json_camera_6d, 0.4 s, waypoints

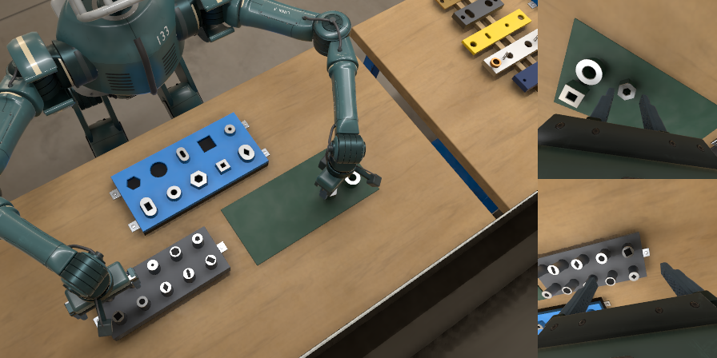R -329 248 1097, -7 41 91, -84 47 -27, 110. L 154 20 1325, -7 40 91, -65 68 -35, 45. Base. Camera 1253, 6 -41 -91
{"right": {"position": [-0.329, 0.248, 1.097], "rotation": [0.542, 0.782, -0.309, -0.838, 0.474, -0.271], "gripper": 0.110}, "left": {"position": [0.154, 0.020, 1.325], "rotation": [0.760, 0.615, -0.210, -0.646, 0.678, -0.351], "gripper": 0.045}, "base": [0.000, 0.000, 0.000]}

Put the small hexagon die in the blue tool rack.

{"right": {"position": [-0.329, 0.247, 1.097], "rotation": [0.542, 0.782, -0.309, -0.838, 0.474, -0.271], "gripper": 0.110}, "left": {"position": [0.153, 0.027, 1.339], "rotation": [0.760, 0.613, -0.214, -0.646, 0.679, -0.350], "gripper": 0.045}, "base": [0.000, 0.000, 0.000]}
